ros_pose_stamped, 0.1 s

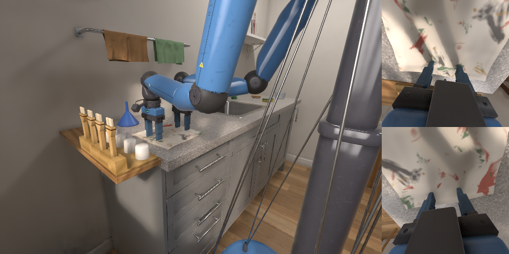R 493 -25 930, 0 0 -100, 100 1 0, 55. L 483 153 932, 0 0 -100, -100 -1 0, 55. Base. Camera -110 573 1199, 64 -70 -31, -74 -68 1
right_pose: {position: {x: 0.4927, y: -0.0252, z: 0.9301}, orientation: {x: -0.703, y: -0.711, z: 0.001, w: 0.001}}
right_gripper: {position: 0.0550}
left_pose: {position: {x: 0.4827, y: 0.1534, z: 0.9323}, orientation: {x: -0.711, y: 0.703, z: 0.001, w: 0.001}}
left_gripper: {position: 0.0551}
base: {forward: 0.0000, left: 0.0000, turn_left: 0.000}

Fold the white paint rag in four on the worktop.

right_pose: {position: {x: 0.4923, y: -0.0252, z: 0.9271}, orientation: {x: -0.703, y: -0.711, z: 0.001, w: 0.001}}
left_pose: {position: {x: 0.4824, y: 0.1534, z: 0.9297}, orientation: {x: -0.712, y: 0.702, z: 0.000, w: 0.001}}
left_gripper: {position: 0.0550}
base: {forward: 0.0001, left: 0.0001, turn_left: 0.000}
